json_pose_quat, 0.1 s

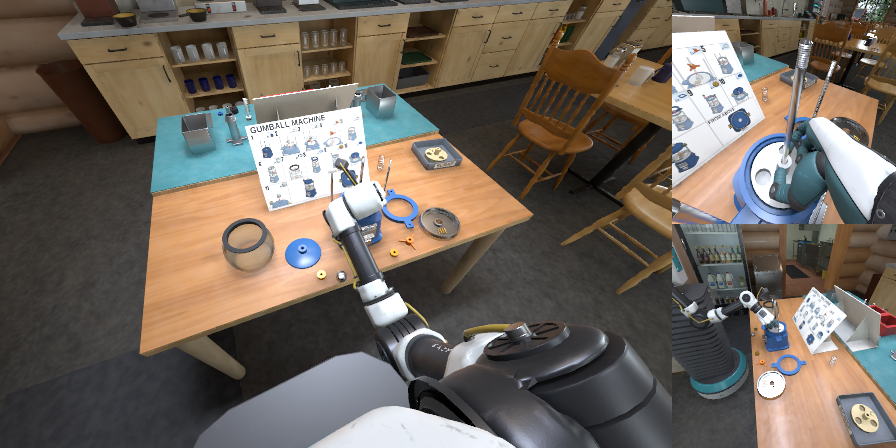R 561 -344 149, 50 13 -86, 28 -96 2, 13, tips 18 26 107, 18 64 108, 7 45 63, -10 43 56, -22 42 51. Base. Head -25 48. Camera 84 -37 711, 57 -28 -77, -42 -91 2
{"arm": {"position": [0.561, -0.344, 0.149], "rotation": [0.028, -0.954, -0.137, -0.265], "gripper": 0.013, "thumb": [0.018, 0.026, 0.107], "index": [0.018, 0.064, 0.108], "middle": [0.007, 0.045, 0.063], "ring": [-0.010, 0.043, 0.056], "little": [-0.022, 0.042, 0.051]}, "base": [0.000, 0.000, 0.000], "head": [-0.435, 0.838]}

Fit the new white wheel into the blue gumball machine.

{"arm": {"position": [0.541, -0.356, 0.174], "rotation": [0.025, -0.956, -0.135, -0.259], "gripper": 0.026, "thumb": [0.016, 0.018, 0.107], "index": [0.016, 0.074, 0.108], "middle": [0.007, 0.044, 0.069], "ring": [-0.010, 0.041, 0.061], "little": [-0.021, 0.040, 0.054]}, "head": [-0.432, 0.839]}
